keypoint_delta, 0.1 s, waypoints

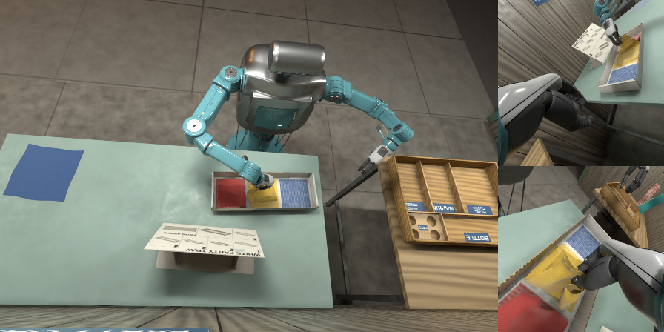R 201 1178 451, -14 99 -1, 99 14 9, 0, tips 14 37 125, 20 49 125, 4 48 126. L 671 1085 529, -19 96 -20, 65 28 71, 27, tips 15 -26 124, 21 -68 125, 4 -68 125. Base. Camera 2076, 11 90 42, 99 -13 0

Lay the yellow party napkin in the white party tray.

R555521508451484494449492494t503520493i499488495m501494497 L500499500500500500501500499t500500500i500499499m501500501 B500500500
